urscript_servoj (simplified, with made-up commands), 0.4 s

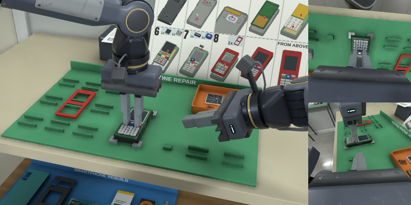R joints 3 53 30 80 25 55 80, 494 107 60, -21 86 -45, 97 24 0, 0. L joints 24 24 40 100 -37 71 -128, 447 219 40, 0 0 -100, -40 92 0, 13. Torso joints 405. Camera -16 -212 468, 66 53 -52, 64 -77 2
right: servoj([0.0457, 0.9222, 0.5208, 1.4016, 0.4382, 0.9533, 1.3996])
right: rq_move(255)
left: servoj([0.4275, 0.4228, 0.6935, 1.7366, -0.6451, 1.2357, -2.2271])
left: rq_move(224)
set_torso([0.405])

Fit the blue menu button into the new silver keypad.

right: rq_move(253)
left: servoj([0.4277, 0.4197, 0.6946, 1.7419, -0.6438, 1.2334, -2.2258])
left: rq_move(231)
